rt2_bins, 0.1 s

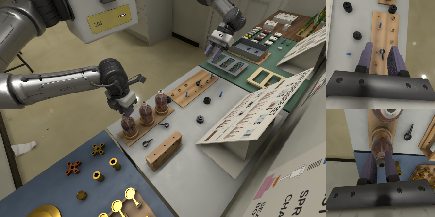R 425 -201 161, 0 0 -100, 97 26 0, 19. L 470 270 206, -5 -70 -71, -100 7 0, 32. Base. Camera 789 -329 608, -47 41 -78, 69 73 -3

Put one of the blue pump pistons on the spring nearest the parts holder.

0 128 128 133 128 128 128 191 128 128 128 128 128 128 167 128 128 128
